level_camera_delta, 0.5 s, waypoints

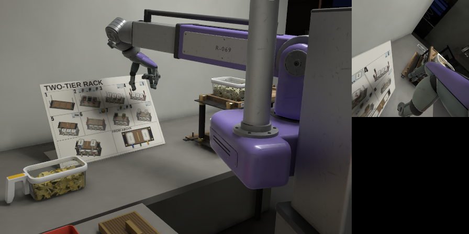R -118 230 1249, -3 100 0, 81 3 59, 68, tips 15 6 122, 23 89 123, 6 89 123, -8 31 79, -18 32 70. Base. Camera 1274, 0 27 96, 100 0 0

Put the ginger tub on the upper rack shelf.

R386551349498499503501t500500500i500500500m500500500r500500499l501500500 B500500500
